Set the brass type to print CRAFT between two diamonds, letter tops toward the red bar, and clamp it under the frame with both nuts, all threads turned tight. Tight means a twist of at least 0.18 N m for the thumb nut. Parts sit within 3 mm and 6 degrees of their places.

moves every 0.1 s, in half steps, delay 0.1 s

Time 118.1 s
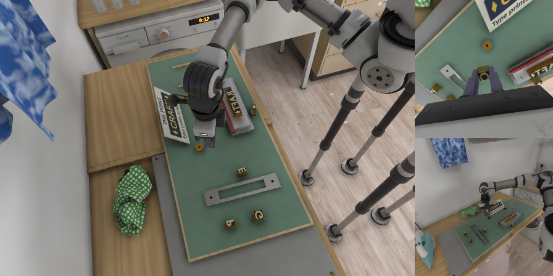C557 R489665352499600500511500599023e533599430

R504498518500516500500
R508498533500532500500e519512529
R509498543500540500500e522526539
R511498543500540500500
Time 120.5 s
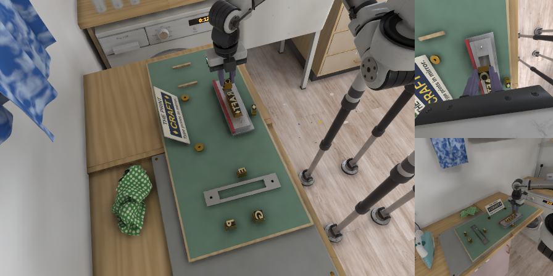C557 R502670409500600501596500527023e575604461

R502530499
R502522499
hold
hold
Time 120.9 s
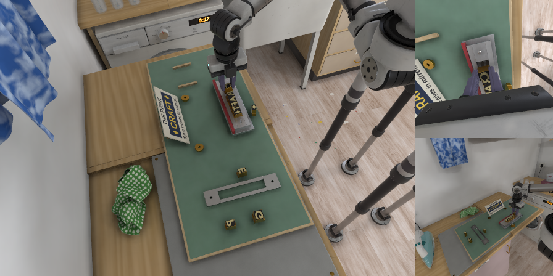C557 R503676409500600501596500528023e576607461

hold
R499500498
R499502498
R499504498
R500504500
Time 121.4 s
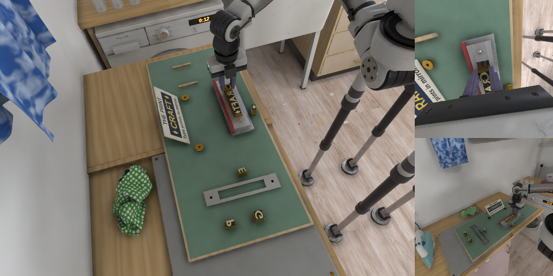C557 R503676409500600501596500528023e575607461

hold
hold
R502500499
hold
hold
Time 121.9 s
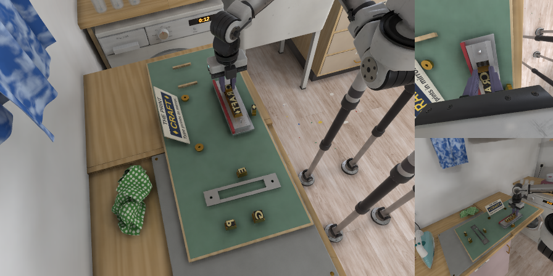C557 R503677409500600501596500528023e575607461

R501498502
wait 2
R500500500
R500502500
R500504500
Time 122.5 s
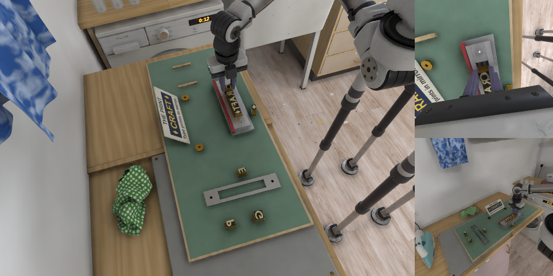C557 R503677409500600501596500528023e576607462

R502506499
R502508499
R502508499
R503506497
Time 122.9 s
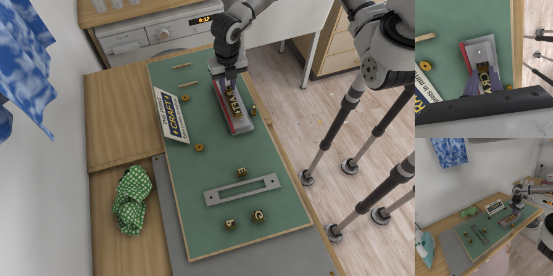C557 R503678409499600501596500527023e575608462

R503504497
hold
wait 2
R501500497
R501500497500502500500
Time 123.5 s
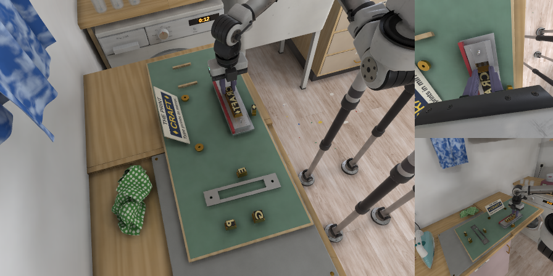C557 R503679408499600501596500528023e575608462

R501500497
R501500497
R501502497499500498500
hold
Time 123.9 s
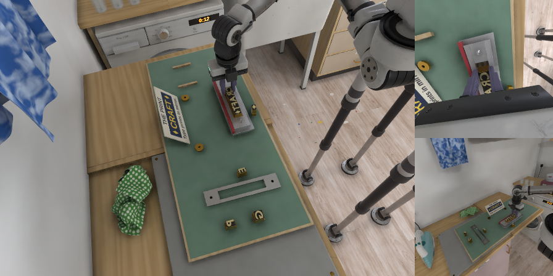C557 R503679408499600501596500527023e575608462

R501502497
R501500497500500500500
hold
hold
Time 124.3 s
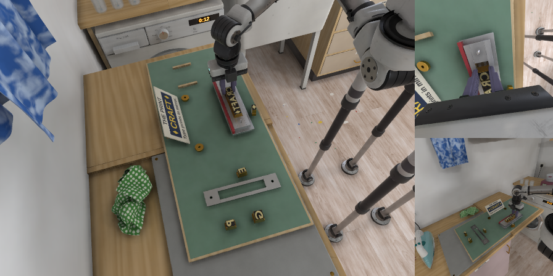C557 R503680408500600501596500527023e575608462

R501502497500500500515
R501502497500500500510
hold
hold
hold
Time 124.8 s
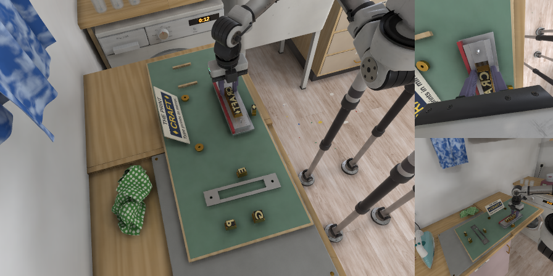C557 R503680408500600502596500527037e575608461

hold
hold
hold
R499486498
R499474498500498500500
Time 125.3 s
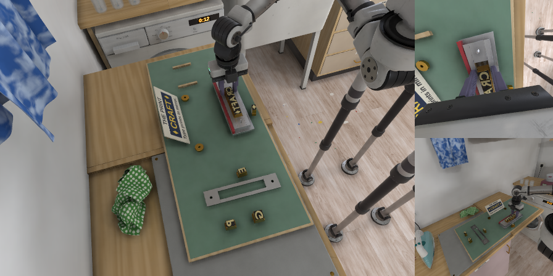C557 R503680408500600501596500527033e575608461

R502464499500490500500
R502464499500480500500
R503468497500470500500e504500501
R506472492500464500504
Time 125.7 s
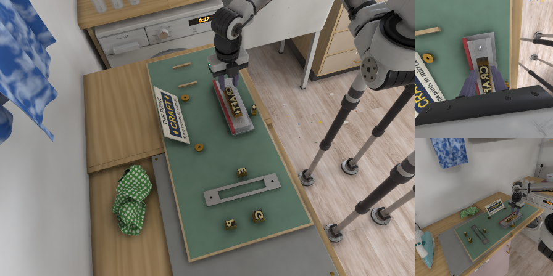C557 R503673407500600501593500536033e575606461

R514480486499462498500
R521486482499462498500
R528494477500460500500
R529500475500460500500
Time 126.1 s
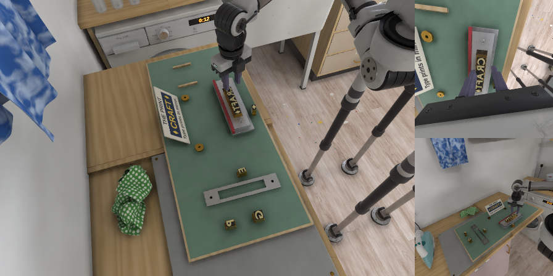C557 R507669404500600501580500560037e576606461

R529504473500460500500
R528504471500462500500
R528502471500462500500
R530502472499462498500
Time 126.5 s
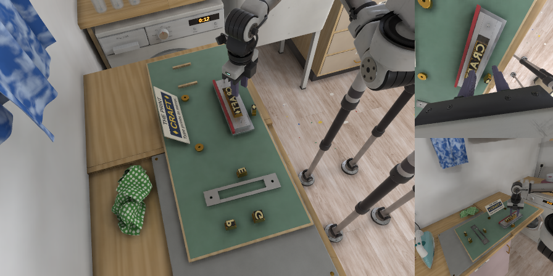C557 R512669399499600501560500580037e577607462

R529504475499460498500
R527506475500460500500
R524508477498462501500
R520512480498462501500
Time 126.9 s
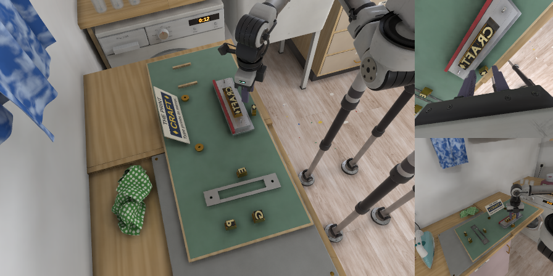C557 R518670393499600501536499593037e577609462

R516516486500462500500
R511520490500462500500
R506524492500462500500
R502526495500466500500
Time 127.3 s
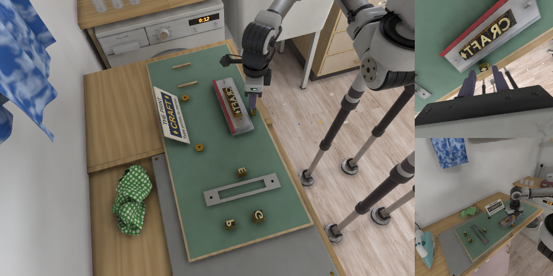C557 R521674390499600500509500600037e576612463

R501532497500478500500
R499536498
R499532498
R499522498
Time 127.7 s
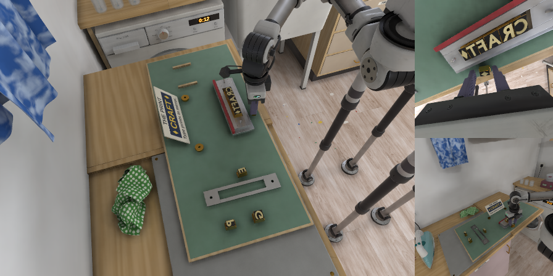C557 R521680390499600500496500600037e574616463

R499512498
hold
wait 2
R501500502500500500496
R499500504
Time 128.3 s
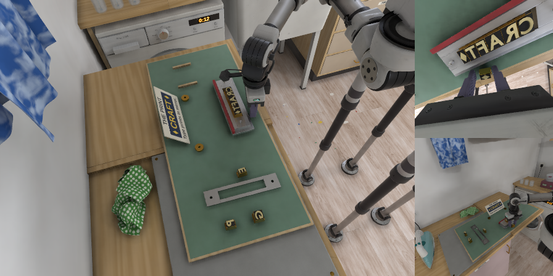C557 R521683389499600500496500600037e574617463

hold
R501500502500500500497
hold
hold
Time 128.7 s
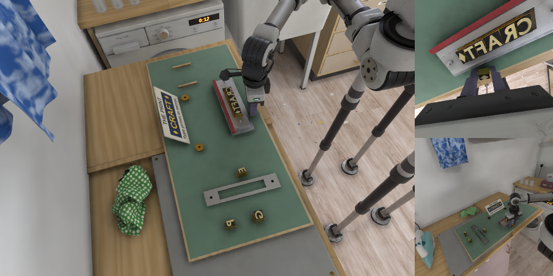C557 R521683390499600500496500600030e574617463

hold
hold
R500500500500500500496
hold
R500500500500500500496
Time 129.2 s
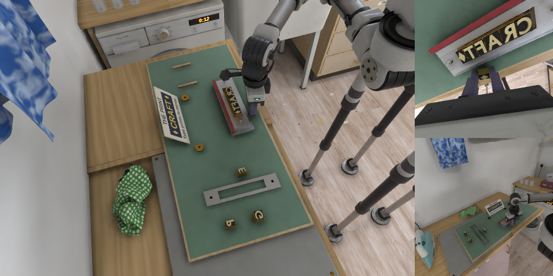C557 R521683390499600500496500600026e574617463

hold
R500500500500500500496
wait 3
R500486500e500500500
R500472500
R499462503500506500500
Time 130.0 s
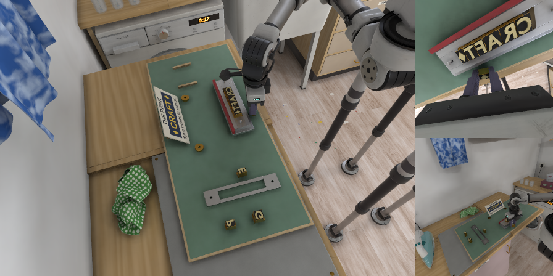C557 R521682390499600500496500600022e574617463

R499460503500514500500
R498460501500524500500
R498466501500534500500
R494470506499538498500
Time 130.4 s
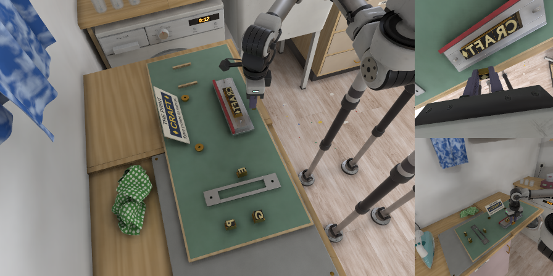C557 R521674390498600500505500600022e575613463

R489474512499538498500
R483482519500538500500
R481488524500538500500
R478492527500538500500
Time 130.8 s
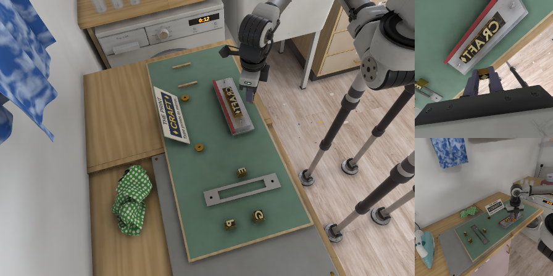C557 R519669393499600500532500595022e577609462

R478496527500540500500
R476500528502540499500
R477500530502538499500
R476498528501538502500
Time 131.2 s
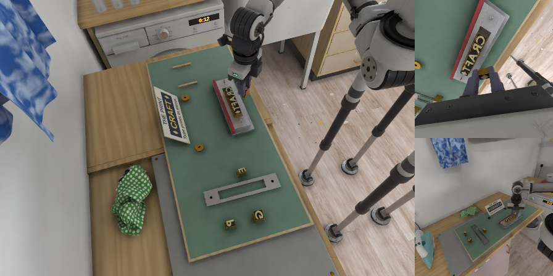C557 R514668398500600501557500582022e578606462

R478498527501538502500e504500501
R477498525500538500500
R479500524500538500500
R478500523500538500500
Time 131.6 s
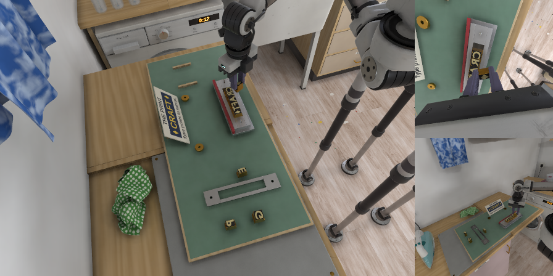C557 R510667404500600501577500564022e579606462

R478502523500538500500
R480502522500538500500
R480502522500536500500
R479508524500528500500
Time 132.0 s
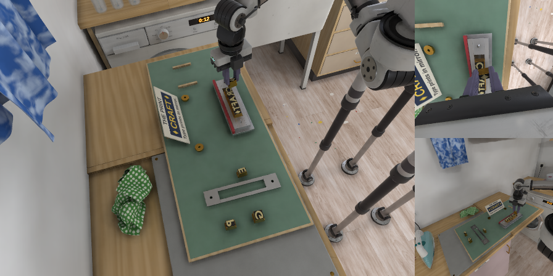C557 R505668409500600501592500540022e578604461

R479516524500516500500
R485526518501508502500
R493530509
R499528503
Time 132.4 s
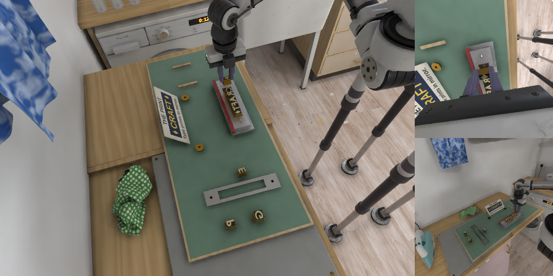C557 R502671413500600501596500527022e578605461

R499520498
R499510498
hold
hold
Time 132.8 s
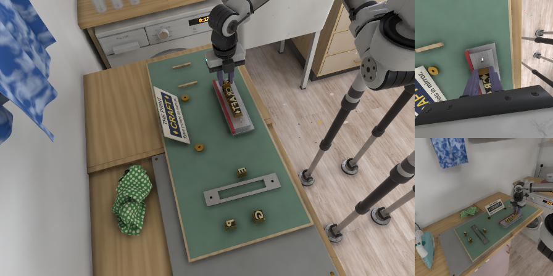C557 R501675413499600501596500527022e577607462

hold
R502502499
R503502497499500498500
R503502497
R501502497
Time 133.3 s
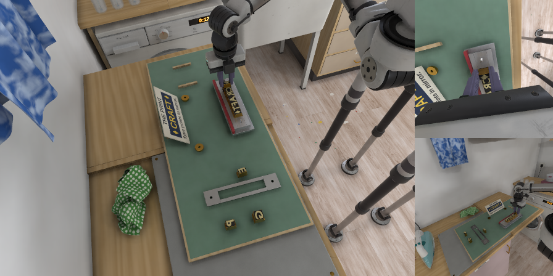C557 R502676413500600501596500527022e577607462

R499502498
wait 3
R500500500
R500502500
R500504500
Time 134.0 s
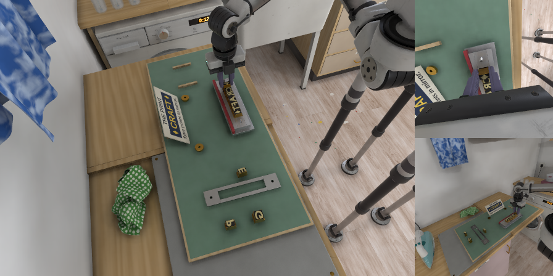C557 R502676413500600501596500527022e577607462

R499504498
hold
R500500500
hold
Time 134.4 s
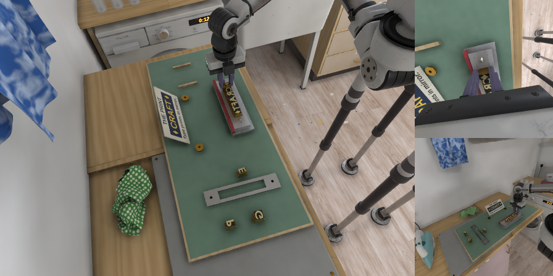C557 R502677413500600501596500527022e576608462

hold
R500504500
R502508499
R502512499
R500510500
R500508500
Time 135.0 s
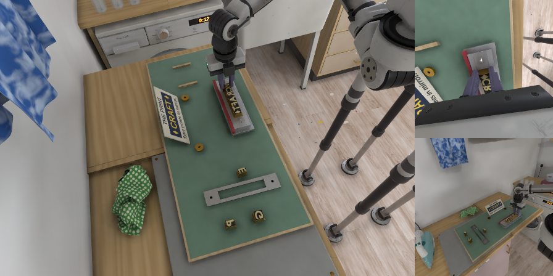C557 R502678413500600501596500527022e576608462

R502506499
hold
hold
R499502498500500500514
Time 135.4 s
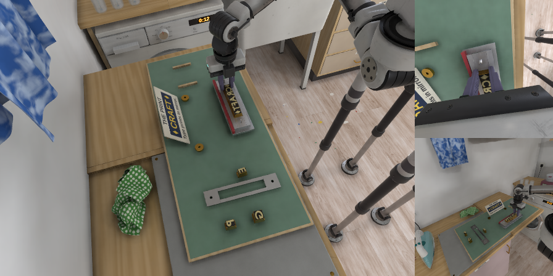C557 R502680413500600501596500527022e576609462

R499502498500500500510
hold
hold
hold
hold
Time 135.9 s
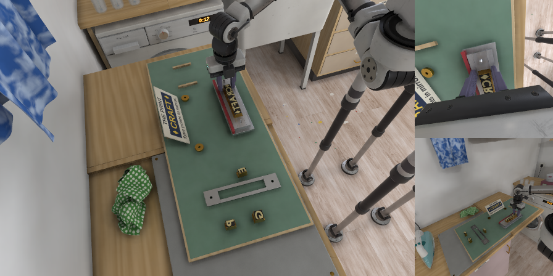C557 R502680412500600501596500527032e576609462

R501500502
hold
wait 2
R500486500
R500470500
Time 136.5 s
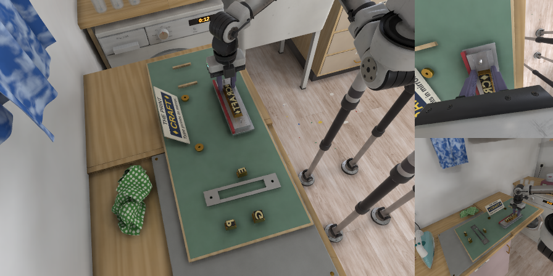C557 R502680413500600501596500527032e576609462

R501450497
R502442493500498500500
R503450473500486500500
R502466453500472500504
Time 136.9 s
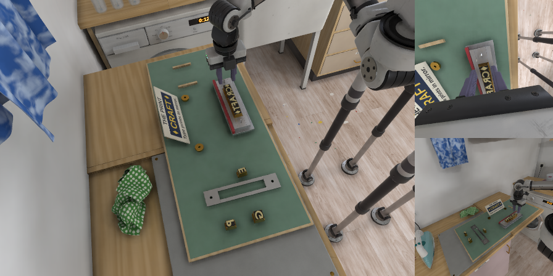C557 R502670412500600501596500528032e577604461

R502484434500464500500e462502488
R504496427500462500508
R505500424499460498500
R505500426499458498503
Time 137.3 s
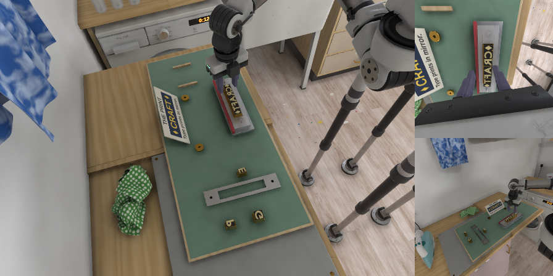C557 R503667398499600501586500551040e571603459

R505502426500458500500
R507504425500460500503
R507502423500460500500
R505500424498460501504
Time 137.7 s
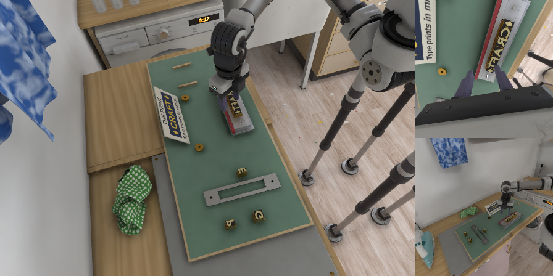C557 R504667383500600501567499574046e560604454

R504498427498460501500
R502498427500460500503
R501498425500460500500
R500500423500460500503
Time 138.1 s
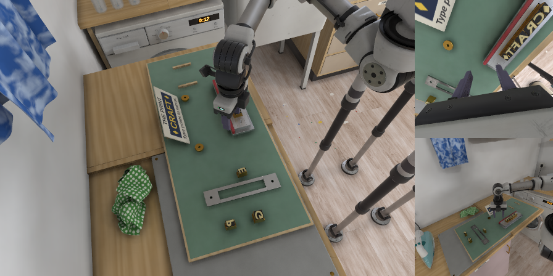C557 R504667367499600501543499590053e549604447

R501502425500460500500e443512454
R502502427500460500500
R502502427498460501500
R502500427498460501500
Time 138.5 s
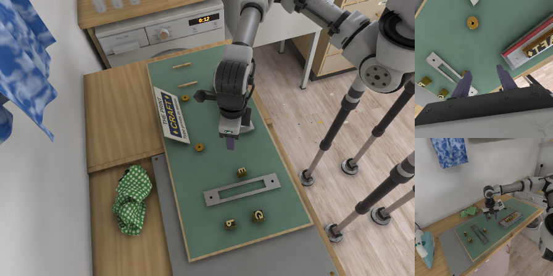C557 R504667352499600501516499599056e537605437

R503500425500460500500
R502502423500460500500
R504504422500462500500
R505508424498468501500
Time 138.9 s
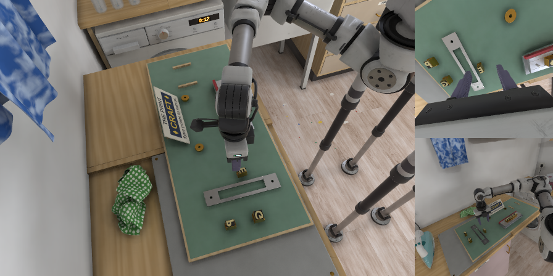C557 R504667336499600501487499599056e527606425

R506524432498480501500
R505540443
R502554465500498500500
R499560485
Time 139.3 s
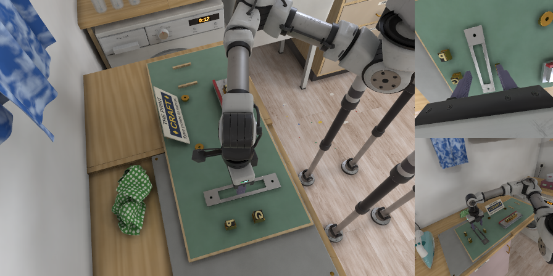C557 R505673323499600500475500597056e520609413

R499556498
R500544500
R500532500
R499522498
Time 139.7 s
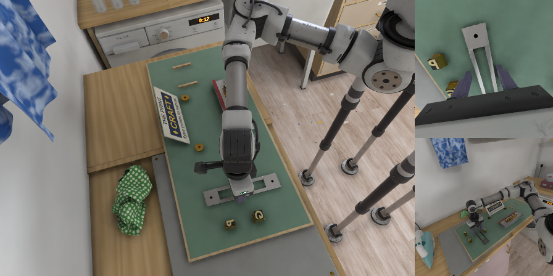C557 R505684322499600500475500597056e518614411

R500512500
hold
hold
hold
R500500500500502500496
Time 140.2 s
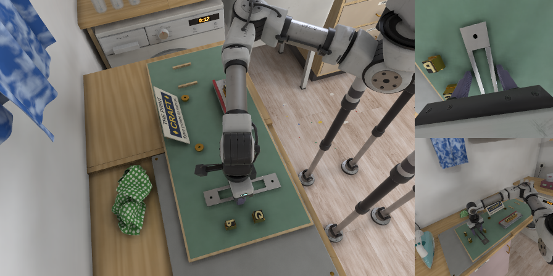C557 R505686322499600500475500597056e518615411

R501502502
hold
hold
hold
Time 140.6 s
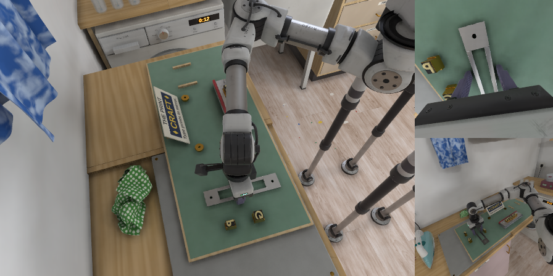C557 R505686322499600500476500597052e518615411

hold
hold
hold
R500502500500500500492
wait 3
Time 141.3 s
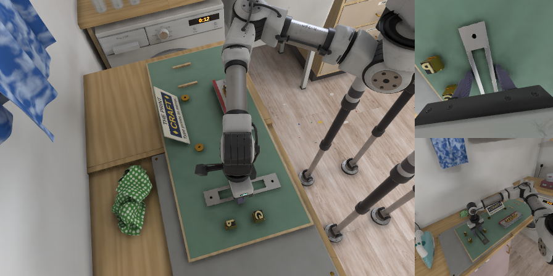C557 R505686322499600500476500597052e518615411

hold
R500500500500500500492
hold
R500500500500500500492
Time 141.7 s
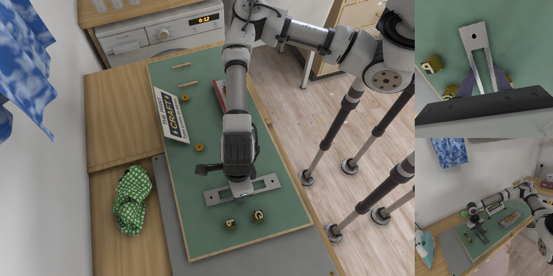C557 R505686322499600500476500597043e518615411

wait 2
R500488500
R501476502
R501462502
R500450500e503484503
R499436498
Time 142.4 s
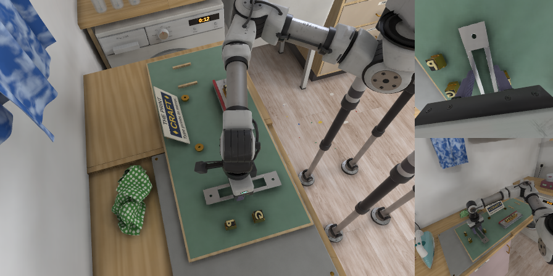C557 R506682323499600500476500597043e518613412

R501432502500498500500
R499442515500486500500
R498456530500472500500
R499476545499464498500
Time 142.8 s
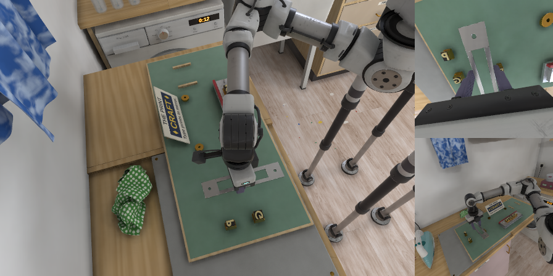C557 R505670323499600500472500596043e520608413

R500490553500462500500
R503498556500460500500
R503500556500460500500
R503498556502460499500
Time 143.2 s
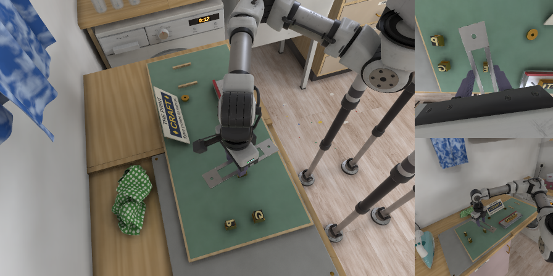C557 R505667334499600499447500585043e524609422

R501498557502462499500
R499496556500462500500
R497496556500462500500
R499498556502460499500
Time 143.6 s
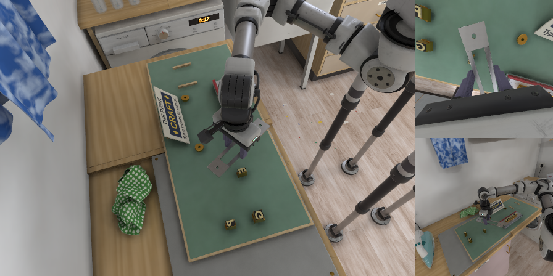C557 R506666345499600499426500567043e531612432

R500502555502460499500
R500502555500462500500
R502500554500462500500
R500498555500462500500
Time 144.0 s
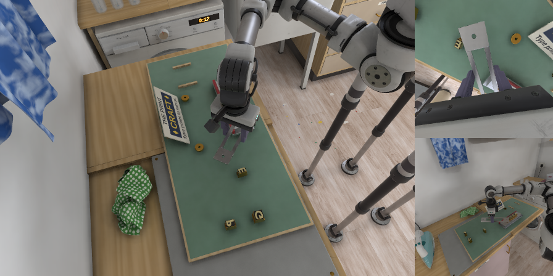C557 R506667356499600499410500543043e538615441

R499498556502462499500e536524536
R499498558502462499500
R500498555502460499500
R500500555500460500500
